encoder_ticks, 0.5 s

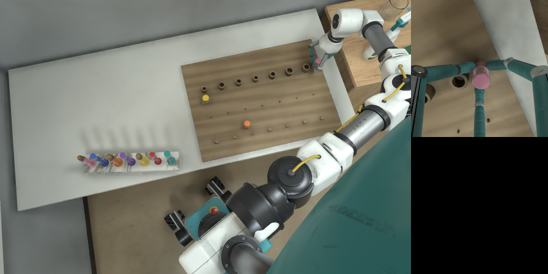R joints 73 96 -100 63 -75 66 -45, 301 -762 39, 0 0 -100, -99 -15 0, 18, tips 0 -13 199, 15 9 199, -13 8 199. Torso joints 385. Base. Camera 91 1 1212, 20 -16 -97, -62 -79 0
2875,3143,913,2765,1200,2797,1536,18,0,-13,199,15,9,199,-13,8,199,385,0,0,2048

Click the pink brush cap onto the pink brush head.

2897,3180,1006,2820,1132,2892,1577,3,0,-6,197,6,4,196,-3,1,195,385,0,0,2048
